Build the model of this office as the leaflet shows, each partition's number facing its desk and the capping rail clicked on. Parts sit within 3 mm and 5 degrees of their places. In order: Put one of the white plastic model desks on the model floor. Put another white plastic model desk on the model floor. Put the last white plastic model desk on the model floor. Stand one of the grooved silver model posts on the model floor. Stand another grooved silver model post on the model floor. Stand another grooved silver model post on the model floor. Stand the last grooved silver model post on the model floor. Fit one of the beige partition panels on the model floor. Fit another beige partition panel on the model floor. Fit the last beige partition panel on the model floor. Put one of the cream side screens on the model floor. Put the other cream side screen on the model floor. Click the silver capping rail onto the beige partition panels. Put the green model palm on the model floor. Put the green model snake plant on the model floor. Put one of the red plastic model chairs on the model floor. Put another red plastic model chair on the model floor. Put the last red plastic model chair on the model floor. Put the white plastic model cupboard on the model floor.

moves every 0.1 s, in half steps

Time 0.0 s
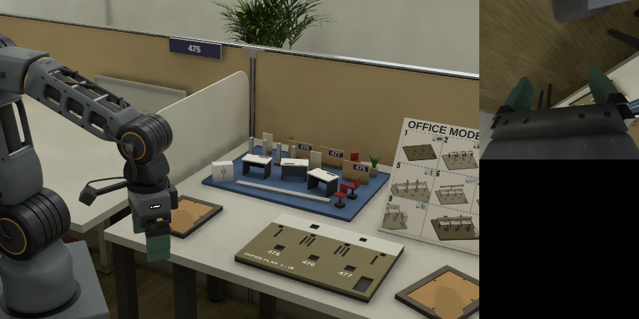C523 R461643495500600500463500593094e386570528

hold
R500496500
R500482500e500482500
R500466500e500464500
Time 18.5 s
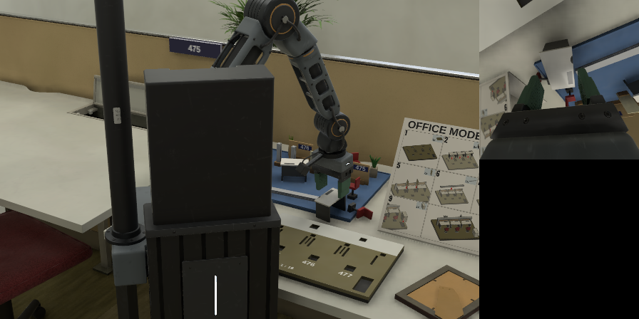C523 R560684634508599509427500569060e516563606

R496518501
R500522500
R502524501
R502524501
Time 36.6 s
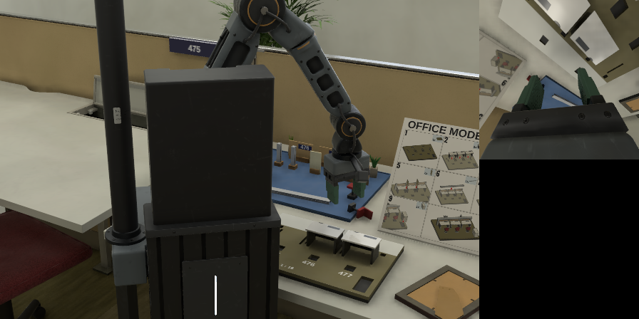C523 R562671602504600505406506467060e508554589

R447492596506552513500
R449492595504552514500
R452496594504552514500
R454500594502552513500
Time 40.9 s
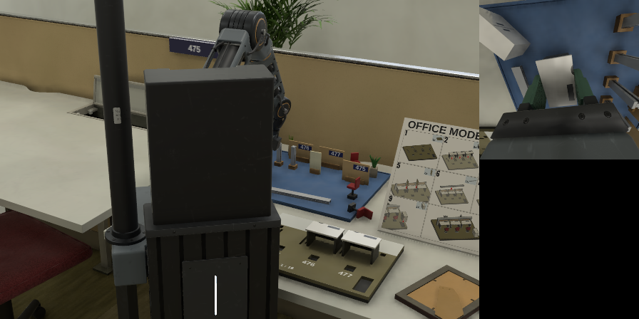C523 R511690696475596511540500592047e501578639

R500500500500500500490
R500496500500500500490
R500492500500500500490
R500486500
R498486499
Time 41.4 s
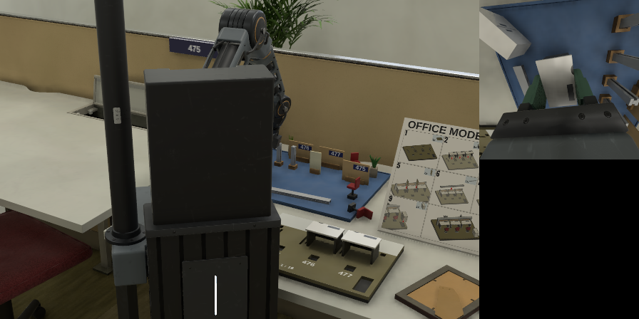C523 R511688696475596511540500592047e501577639

R497490501
hold
hold
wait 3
R501482496
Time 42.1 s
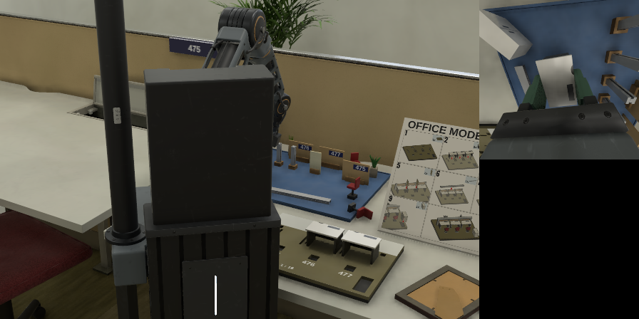C523 R511687696475596511540500592047e500576638

R502466488
R506454468500502500500
R513452449
R519456424499502502500
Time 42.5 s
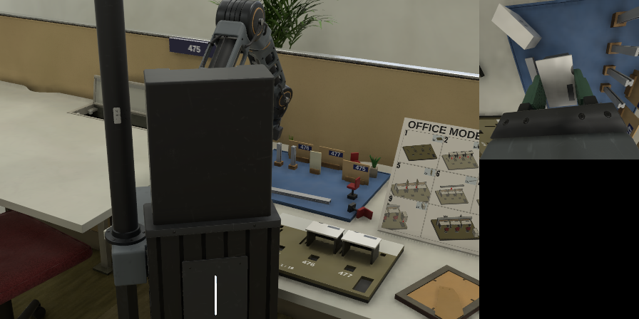C523 R512679690475596511541500591047e499569631

R522464402499502502500
R523478387500504500500
R524486377498504499500
R526496372498504499500
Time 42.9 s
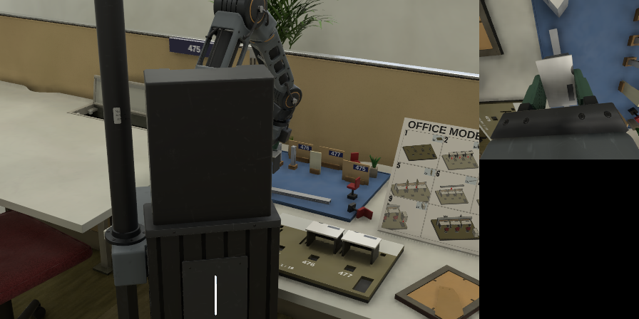C523 R517673667475596512543500590047e499559617

R529500368498504499500
R528502372498506499500
R528502377498506499500
R527502376498504499500
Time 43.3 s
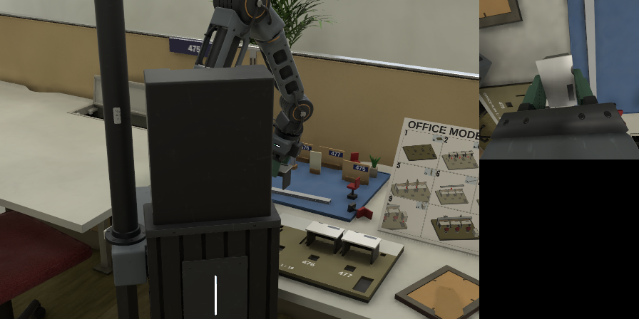C523 R523673641476596513547500589047e500554604

R523502375498504499500
R523508373498504499500
R527514376
R525524388497502501500
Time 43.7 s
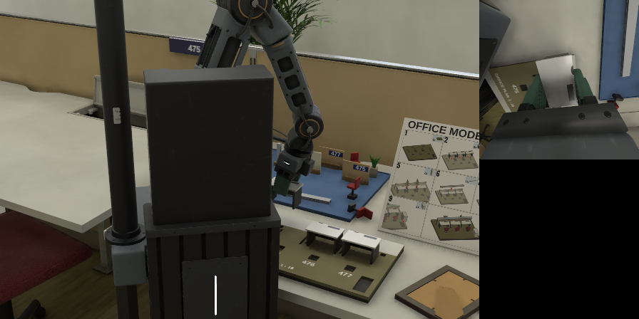C523 R528674615476596514549499587047e502552593

R518532403
R511540430498502499500
R506544451
R503540473
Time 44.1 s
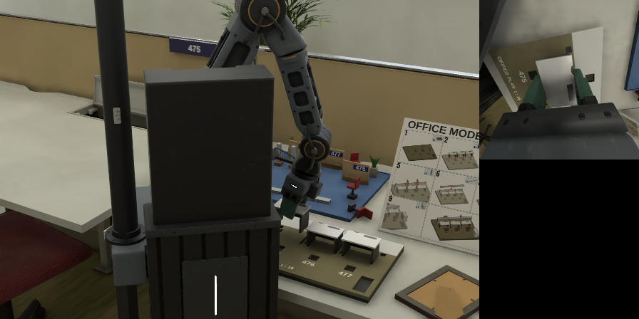C523 R531682599476596514550500587047e511556587

R501530490
R501516498
hold
hold
hold
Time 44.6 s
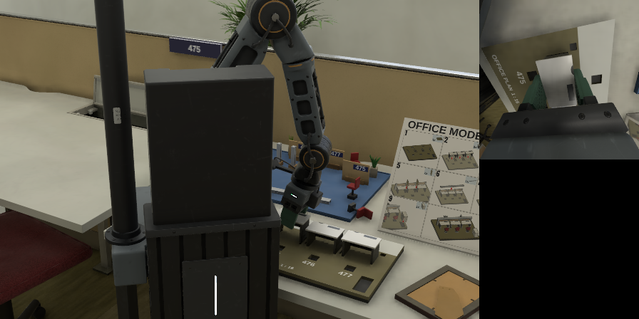C523 R531686598476596513550500587047e515558587

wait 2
R500502500
R498506499
R498508499
R500510500
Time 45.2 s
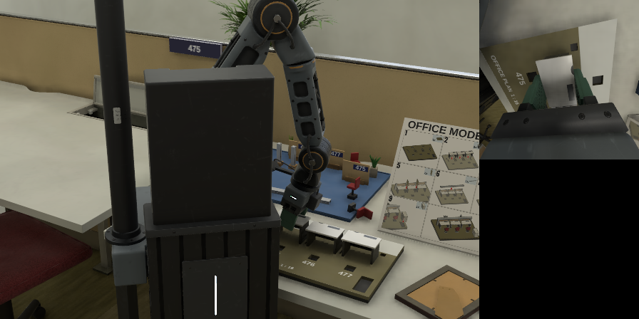C523 R531687598476596513550500587047e516558587

R502512501
R502512501
R500508500
R500500500
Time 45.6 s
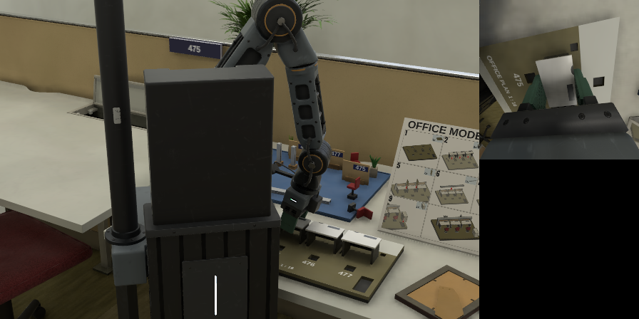C523 R531689598476596513550500587047e518560588

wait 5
R500500500500500500514
R500500500500500500509
hold
hold
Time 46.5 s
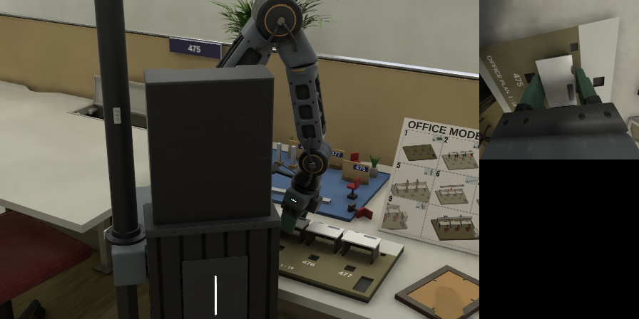C523 R531689598476596513550500587056e518560588

hold
R500494500
R498482499
R497472501
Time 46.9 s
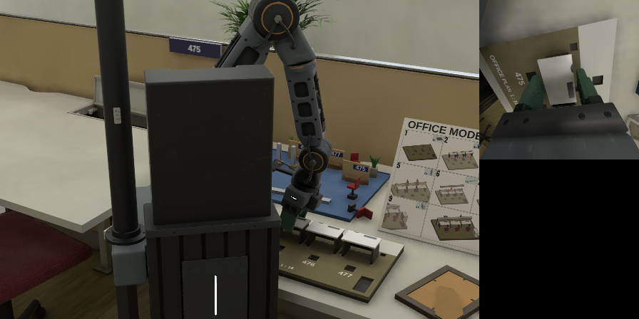C523 R531687598476596513550500587056e516559587

R499470502
R501478503
hold
hold
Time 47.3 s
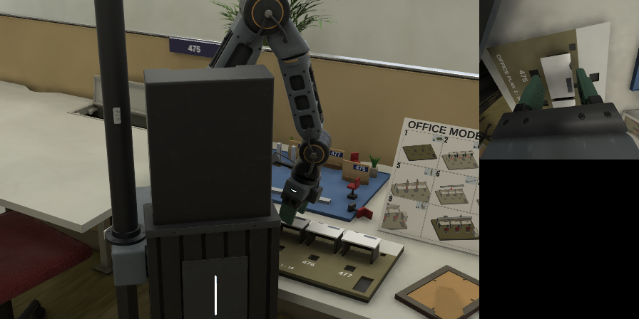C523 R531683598476596513550500587056e512556587

R502498501500500500468
R499484502
R497468508
R497454522
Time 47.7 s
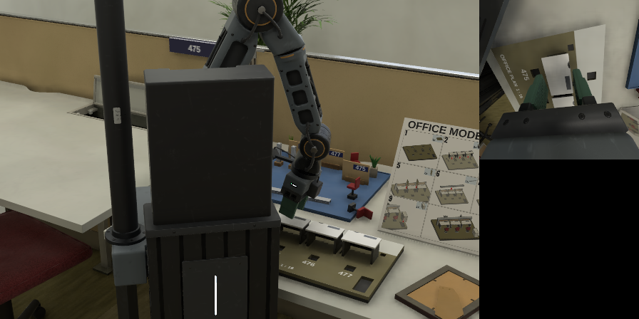C523 R530679599477596513550500587041e508554587

R501446542499500497500
R504450569497500497500
R506458589497500497500
R513468606497500495500
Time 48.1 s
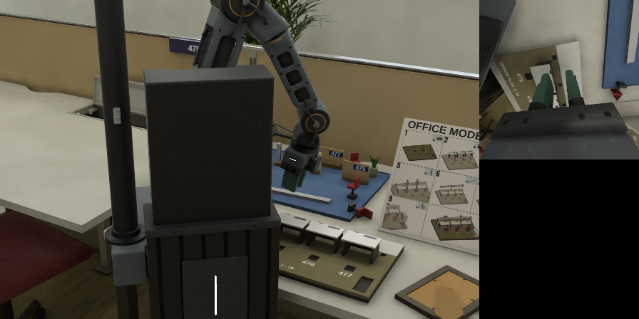C523 R531669614479597511550501587024e498550590

R516474617498500493500
R513486625498500493500
R511496630496500492500
R511502632496500492500
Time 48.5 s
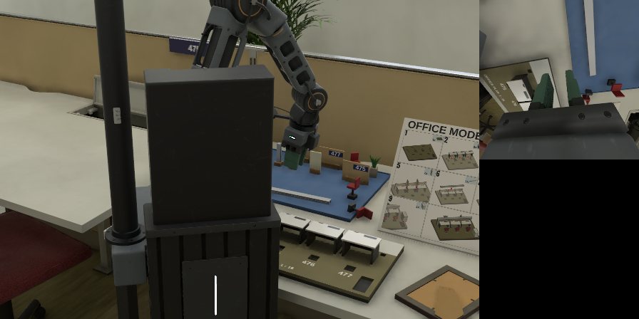C523 R534666640485599508550501587024e498552599

R513502637495500490500
R514500635495500490500
R513500633495500490500
R514502629497500491500
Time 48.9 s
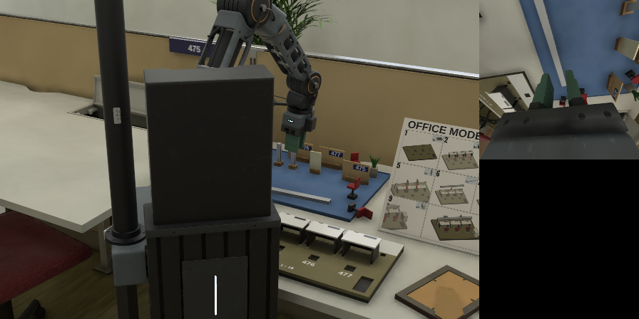C523 R537666668492600503550501587024e501559614

R514506629497500491500
R512512628497500491500
R508516627498500493500
R508524616499500496500
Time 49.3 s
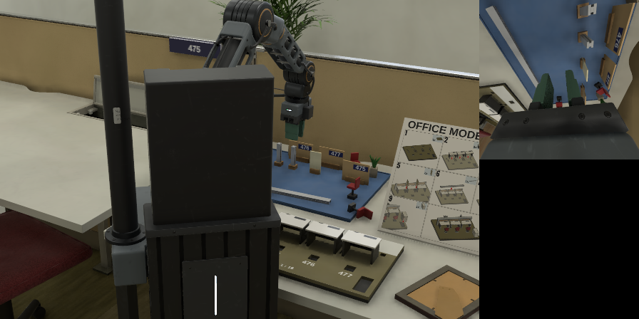C523 R539668695497600501550501587024e504570630

R509532600499500496500
R507540574499500496500
R506544552
R504542527501500498500
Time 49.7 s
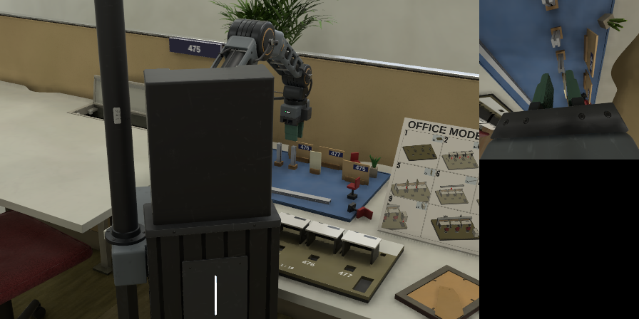C523 R540676709499600500550501587024e506584642

R503536511
R501520503
hold
hold
R501506496
